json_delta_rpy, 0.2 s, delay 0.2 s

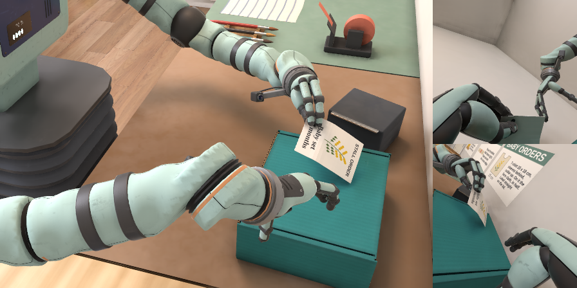R 633 -234 149, 11 24 -96, 72 65 25, 81, tips 13 -11 103, 18 89 104, 3 90 105. L 626 -37 169, 36 -86 -36, -14 33 -93, 0, tips 13 -34 104, 17 -45 104, 4 -42 105. Base. Camera 657 -693 642, -22 74 -63, 96 28 0

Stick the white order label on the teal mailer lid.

{"right": {"position": {"x": 0.0, "y": -0.3, "z": -0.1}}, "left": {"position": {"x": -4.4, "y": -10.8, "z": -1.9}, "rotation": {"roll": -0.1, "pitch": -0.1, "yaw": -4.3}}}
